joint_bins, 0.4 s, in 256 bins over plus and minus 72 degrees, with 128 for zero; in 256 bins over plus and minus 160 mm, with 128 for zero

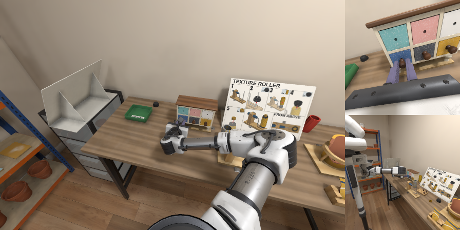R joints 44 94 -118 123 0 -84 -66, 817 54 80, 96 -15 -25, -15 -99 0, 18. Torso joints 649. Base. Camera 253 14 610, 75 12 -65, 16 -99 0

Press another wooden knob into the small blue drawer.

128 128 128 127 128 129 128 0 128 128 128 128
